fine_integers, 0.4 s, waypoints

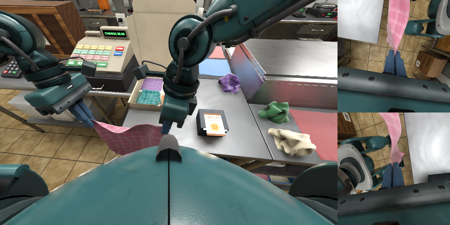R 260 9 226, -18 22 -96, 97 -10 -20, 2. L 282 226 226, -22 -18 -96, -97 9 21, 2. Base. Head 0 52. Camera 105 0 496, 62 0 -79, 0 -100 0
25984,867,22586,-21334,-18946,-251,190,28224,22588,22639,19412,-20912,-244,181,0,0,0,6,9078

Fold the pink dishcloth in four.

29947,471,21708,-21182,-18726,173,0,32183,22272,21642,19276,-20684,-505,0,-21,1,1,-23,9061
